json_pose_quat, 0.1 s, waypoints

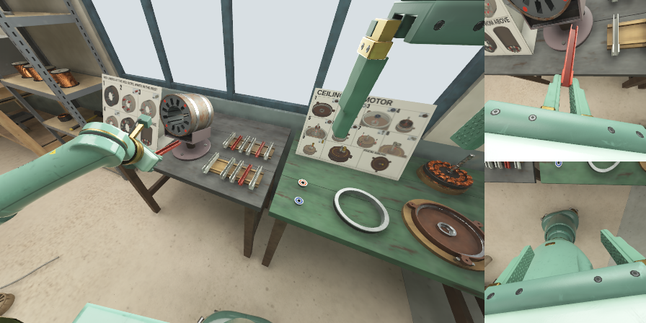R 323 -128 437, 0 0 -100, 0 -100 0, 110. L 495 357 172, 65 15 -74, -32 -84 -45, 15. Base. Camera 157 13 530, 70 12 -70, 16 -99 0
{"right": {"position": [0.323, -0.128, 0.437], "rotation": [0.000, -1.000, 0.000, 0.001], "gripper": 0.110}, "left": {"position": [0.495, 0.357, 0.172], "rotation": [0.164, -0.904, 0.235, -0.318], "gripper": 0.015}, "base": [0.000, 0.000, 0.000]}

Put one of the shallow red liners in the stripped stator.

{"right": {"position": [0.324, -0.128, 0.437]}, "left": {"position": [0.533, 0.434, 0.212], "rotation": [0.264, -0.875, 0.306, -0.265], "gripper": 0.000}, "base": [0.000, 0.000, 0.001]}
